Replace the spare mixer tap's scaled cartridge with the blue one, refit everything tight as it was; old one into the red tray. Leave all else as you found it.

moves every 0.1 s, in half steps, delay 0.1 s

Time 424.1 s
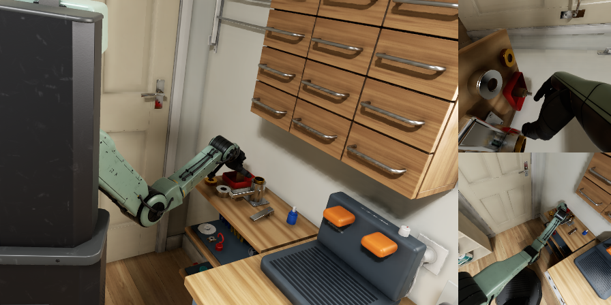C522 R540645566572561533461496592041t519515649i520597650m508552589r487548579e463632455

R548486408498496498500
R552492409
R558494410498498500500
R561500414496496499500
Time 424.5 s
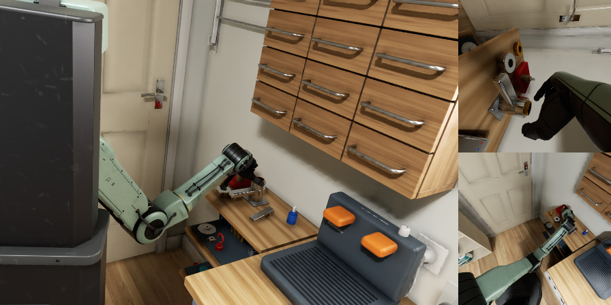C522 R551643546572560535458497591041t519515649i520597650m508552589r487548579e467636445

R567504417496496497500
R572510422498496498500
R573514428498496500500
R572518440
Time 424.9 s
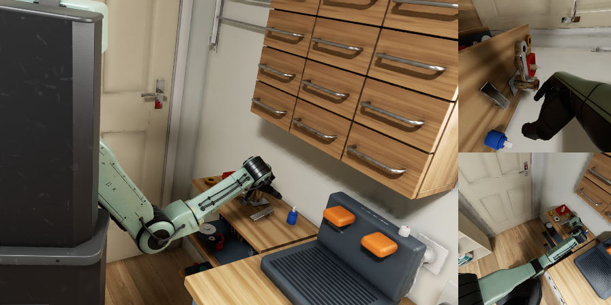C522 R564645531571560537455499589041t519515649i520597650m508552589r487548579e472636439

R565524455498498500500
R552528475
R536526491
R516516498
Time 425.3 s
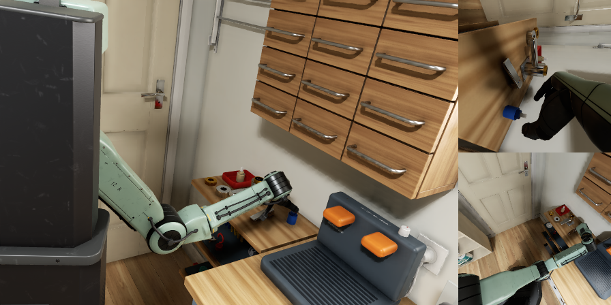C522 R578651523571560537454500589041t519515649i520597650m508552589r487548579e481631436

hold
hold
hold
R509516507t500504500i500498500
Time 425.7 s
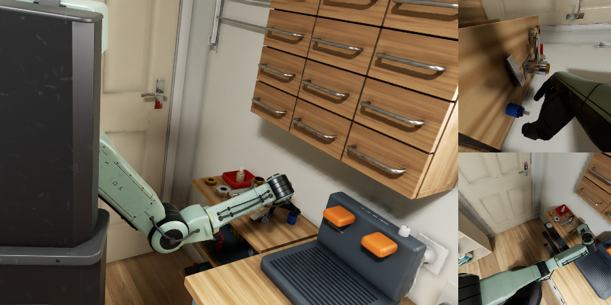C522 R578651523571560537454500589041t519515649i520597650m508552589r487548579e481631436

R520530513500498500500t500507500i500495500
R522530513t500510500i500492500
R519524511t500511500i500490500
R511518508t500510500i500489500
